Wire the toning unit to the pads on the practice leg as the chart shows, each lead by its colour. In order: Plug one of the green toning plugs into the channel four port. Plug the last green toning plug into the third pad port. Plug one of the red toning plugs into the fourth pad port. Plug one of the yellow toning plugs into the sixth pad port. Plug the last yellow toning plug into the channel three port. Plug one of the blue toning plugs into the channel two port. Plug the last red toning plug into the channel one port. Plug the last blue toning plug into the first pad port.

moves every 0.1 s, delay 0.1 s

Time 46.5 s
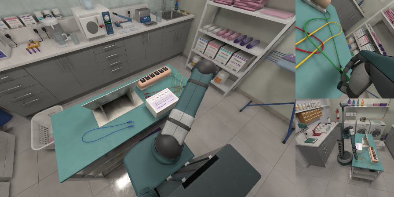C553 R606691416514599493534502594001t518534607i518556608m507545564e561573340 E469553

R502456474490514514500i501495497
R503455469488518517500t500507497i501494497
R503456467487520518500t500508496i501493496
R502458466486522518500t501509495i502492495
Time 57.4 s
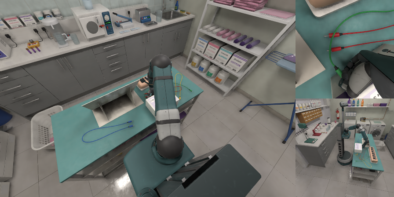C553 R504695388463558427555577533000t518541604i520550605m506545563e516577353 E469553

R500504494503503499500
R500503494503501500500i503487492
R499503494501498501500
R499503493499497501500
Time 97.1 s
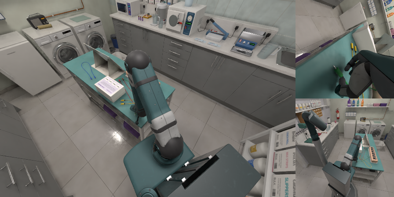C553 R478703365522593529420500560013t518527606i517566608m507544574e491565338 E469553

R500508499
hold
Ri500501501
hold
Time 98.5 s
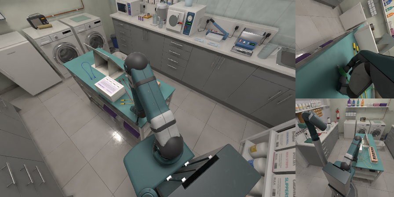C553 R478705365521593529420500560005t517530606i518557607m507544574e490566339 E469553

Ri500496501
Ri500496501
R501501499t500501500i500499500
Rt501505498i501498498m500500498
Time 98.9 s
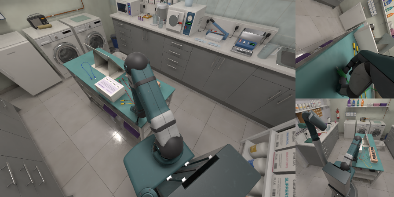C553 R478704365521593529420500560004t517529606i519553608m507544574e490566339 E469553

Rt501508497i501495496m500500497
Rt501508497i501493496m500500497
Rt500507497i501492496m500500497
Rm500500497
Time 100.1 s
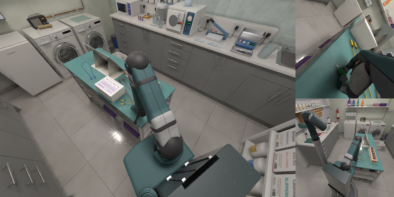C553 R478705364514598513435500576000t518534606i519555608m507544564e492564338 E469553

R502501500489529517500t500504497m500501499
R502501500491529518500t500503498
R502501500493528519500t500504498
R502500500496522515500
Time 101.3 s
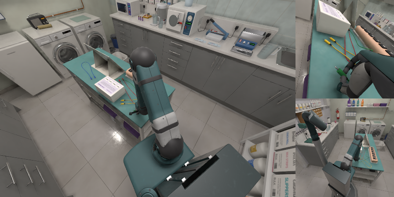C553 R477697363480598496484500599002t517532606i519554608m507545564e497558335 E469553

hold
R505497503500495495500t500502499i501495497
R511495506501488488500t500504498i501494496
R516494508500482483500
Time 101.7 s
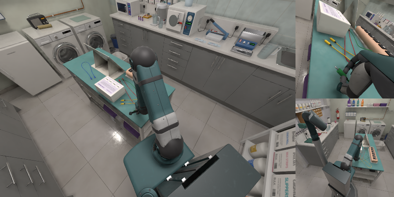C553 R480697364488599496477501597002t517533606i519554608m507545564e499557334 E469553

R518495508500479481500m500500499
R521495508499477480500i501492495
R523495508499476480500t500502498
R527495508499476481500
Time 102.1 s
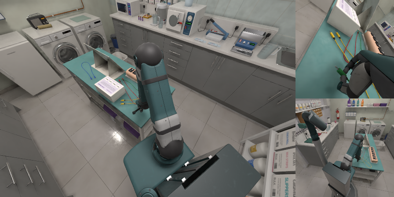C553 R487695367513599495453510588001t517534607i519555608m507545563e504552331 E469553

R531496507499475481500t500504498i502492495
R536496507498475482500t500505497i502491494
R540496507498475482500t500506496i502489493
R545498507498475482500t501508495
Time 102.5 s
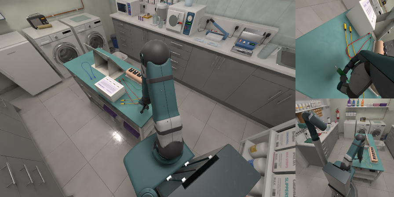C553 R501693370539592503430528566001t517534607i519554608m507545563e510550330 E469553

R550500507498475483500t501509495i502487492
R553500509497477484500i500487491
R555500512497480486500i501487491
R555500516498483488500
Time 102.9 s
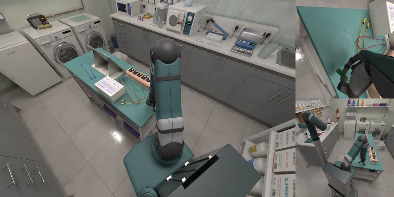C553 R524692375557580518421549536000t517534606i520554608m507545563e519551332 E469553

R555500518499486489500
R554498521500488490500
R552495522501490491500
R548489523504491491500
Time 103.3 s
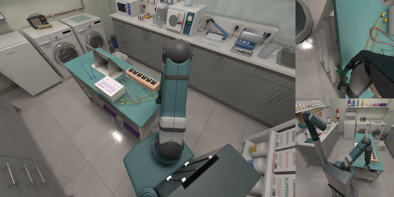C553 R545691383564572528423560521001t517534607i519554608m507545563e530553334 E469553

R541482522507492491500
R522470519513495493500
R501460515517498496500t501507495i503488492
R483455512519499499500t501503498i502492495
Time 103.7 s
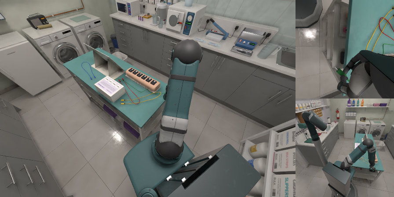C553 R554679392567560544427563525001t517534607i519554608m507545563e532548328 E469553

R473457511519499501500t500502498i501493495
R467463514520498502500t500503498i502492495
R463468517519496503500t500505497i502491494
R457475520518494504500t500506496i502490493
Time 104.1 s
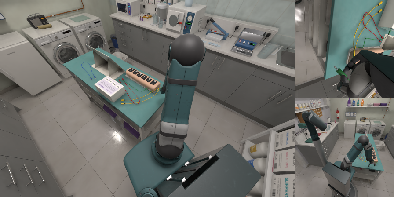C553 R543665397565549558425554538001t518534607i520554608m507545563e526541319 E469553

R453480522518493505500t501507495i501489492
R451484523518493505500t501508495i500488491
R452486523517493506500t502509495i503487491
R453487524517493506500
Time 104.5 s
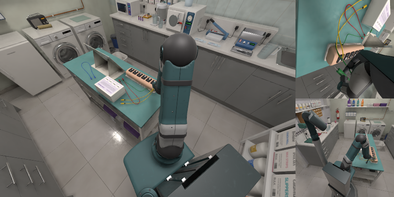C553 R523655408555535576418537543001t518534607i519554608m507545563e520543321 E469553

R454487527517493506500
R458489533517494506500
R463492538516495506500
R468495543516496505500
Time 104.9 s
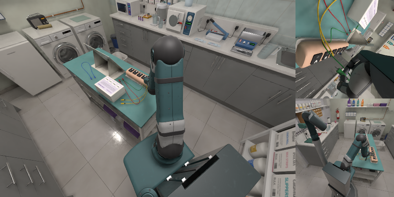C553 R506649422546520586412519543001t518534607i519554608m507545563e514549330 E469553

R471497546515497505500
R473499548515497505500
R475501549514498504500
R477506546513498504500
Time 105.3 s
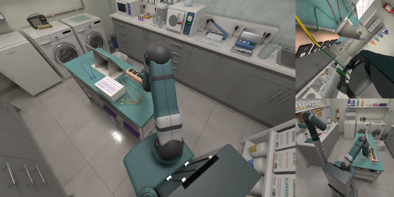C553 R497648439542506590409506542001t518534607i519554608m507545563e509562342 E469553

R479511539512498504500
R485517525508499502500
R491520512504499501500
R496514504
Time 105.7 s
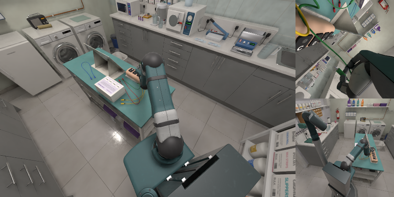C553 R490653453540495591409496540001t518534607i519554608m507545563e506575351 E469553

Rt499506496i502491494
Rt499502498i501494496
hold
hold
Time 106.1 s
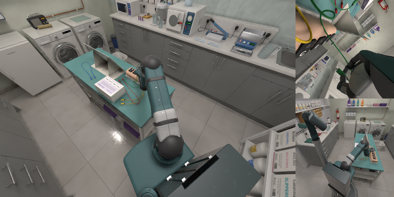C553 R490654453540495591408496540001t518534607i519554608m507545563e505577352 E469553

hold
hold
R500501500
R500507500501500500500
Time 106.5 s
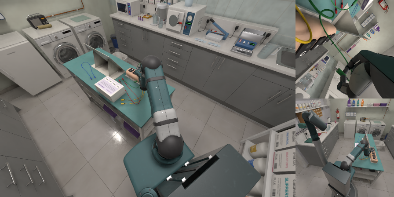C553 R490655453540495591408496540001t518534607i519554608m507545563e505577352 E469553

R501515501
R501523501501500499500
R502525500
R501524499501500499500
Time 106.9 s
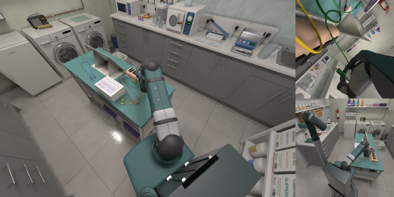C553 R490664453541493591409496540001t518534607i519554608m507545563e505584355 E469553

R501521499502500499500
R500518500
R500515500
R500508499500500499500
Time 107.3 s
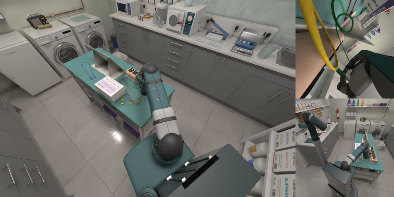C553 R490670454541491591409496540001t518534607i519554608m507545563e504591357 E469553

R500503499
hold
hold
R500502500
R500504500
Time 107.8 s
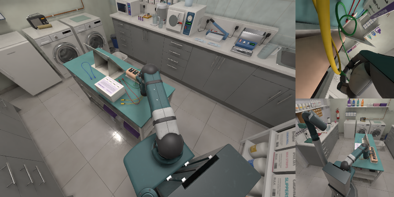C553 R490671453540491591409497540001t518534607i519554608m507545563e504592358 E469553

R499505500
R499505499
R499504499
R500504500
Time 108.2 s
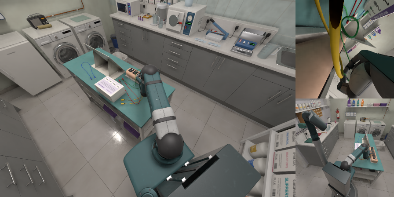C553 R490673453540491591409497540001t518534607i519554608m507545563e504594358 E469553

R500503500
hold
hold
R501502500t500504497i502492495
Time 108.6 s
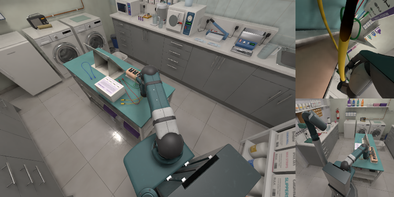C553 R490674453540491591408497540001t517534607i519554608m507545563e504594358 E469553

Rt500506496i502491494
Rt500507496i502490494
R501502499t500505497i501491495
R501502499t500507496i501490494
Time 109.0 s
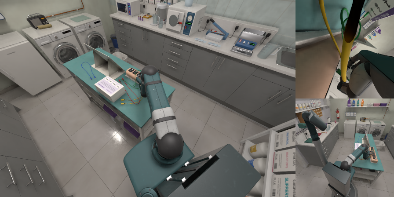C553 R490674453540491591409497540000t517534607i520554607m507545563e504595358 E469553

R501503500t500505496i500491495
R500500500t500507495i498490493
Ri500489493
hold
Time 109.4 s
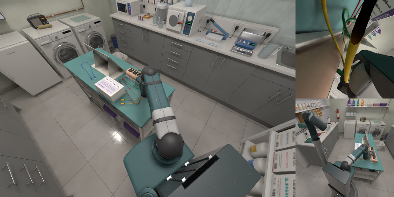C553 R490675453540491591409497540001t517534607i519554608m507545563e504595358 E469553

hold
hold
hold
Rt501505496i502492495
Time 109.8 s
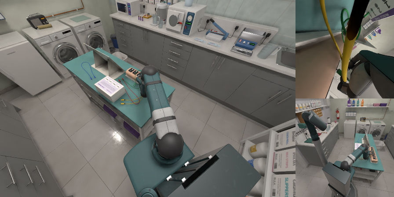C553 R490675453540491591409497540001t517534607i519554608m507545563e504595358 E469553

Rt501502497i501494496
hold
R500501500i501494497
R500503500
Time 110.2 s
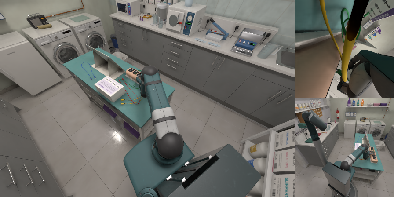C553 R490675453540491591409497540001t517533607i519554607m507545563e504595358 E469553

R500504500
R500504500
Rt501504497i501493496
Rt501506497i501492496
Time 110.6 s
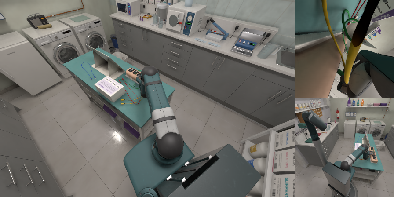C553 R490675453540491591409497540001t517533606i520554607m507545563e504596359 E469553

Rt501507496i501491495
Rt501508495i501490494
R500502500499500500500t501510494i501488493
R500502500496500502500
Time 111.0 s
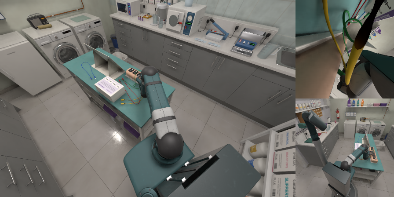C553 R490676453540491591409497540001t517534607i519554608m507545563e504596359 E469553

R499502500494500503500t502509494i503489493
R500503500495500502500t502510493i503488492
R500504501t502509494i503489493
R500506501t502510493i503488492
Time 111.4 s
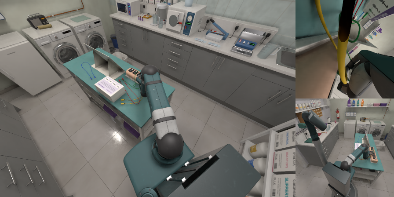C553 R490676453540498591409497540001t517534607i519554608m507545563e504594358 E469553

R500507500
R500507500
R500507499
hold
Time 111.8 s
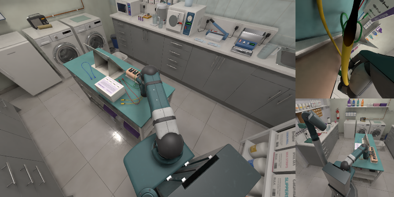C553 R490678453540498591409497540000t516534607i519554608m507545563e504595359 E469553

hold
R499504500
hold
R500504500
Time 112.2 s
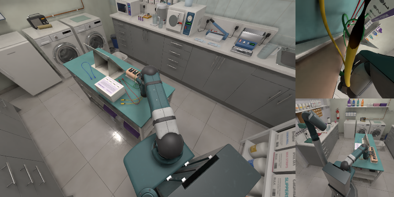C553 R490678453540498591409497540000t516534607i519554608m507545563e504595359 E469553

hold
hold
hold
hold
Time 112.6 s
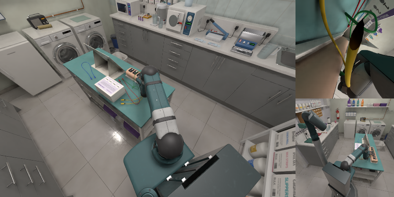C553 R490678453540498591409497540000t516534607i519554608m507545563e504595359 E469553

hold
hold
hold
hold
